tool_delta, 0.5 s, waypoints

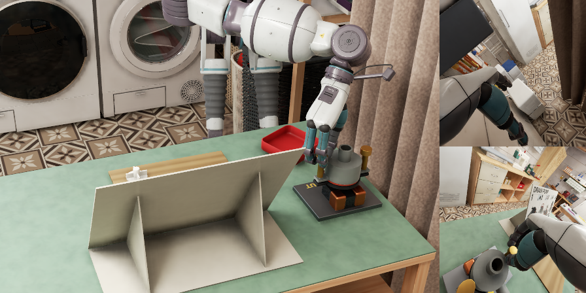R 256 894 1389, 0 100 0, -61 0 -79, 19, tips 22 38 153, 34 77 155, 9 78 155. L 946 837 1779, 0 100 0, -11 0 99, 119, tips 21 13 152, 30 -130 154, 6 -130 154. Camera 1035, 1 53 85, 100 -2 0

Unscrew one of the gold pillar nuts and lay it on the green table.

R497500499501500392482t501524492i499488495m499487494 L501501499500500500500
